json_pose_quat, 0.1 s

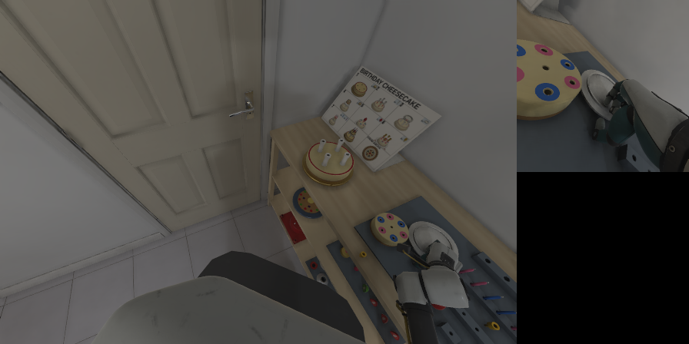R 405 -431 13, 24 -14 -96, 83 -48 28, 16, tips 17 25 106, 17 69 108, 6 43 74, -10 40 66, -21 39 60. Base. Camera 58 22 696, 55 22 -80, 37 -93 0
{"arm": {"position": [0.405, -0.431, 0.013], "rotation": [0.121, 0.857, 0.496, 0.071], "gripper": 0.016, "thumb": [0.017, 0.025, 0.106], "index": [0.017, 0.069, 0.108], "middle": [0.006, 0.043, 0.074], "ring": [-0.010, 0.040, 0.066], "little": [-0.021, 0.039, 0.060]}, "base": [0.000, 0.000, 0.000]}

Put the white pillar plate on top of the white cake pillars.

{"arm": {"gripper": 0.010, "thumb": [0.018, 0.030, 0.106], "index": [0.018, 0.064, 0.108], "middle": [0.006, 0.044, 0.075], "little": [-0.021, 0.039, 0.059]}}
